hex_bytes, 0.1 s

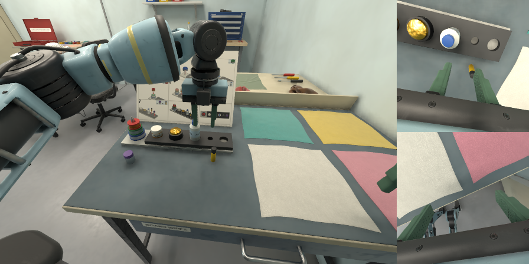R 404 242 134, 0 100 0, 94 0 -34, 110. L 17 245 364, 0 100 0, 99 0 -12, 40. Base. Head 20 38. Camera 1167, 0 61 79, 100 0 0

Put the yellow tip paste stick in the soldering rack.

80080080080080080000078D856878800800800A27800800800800800
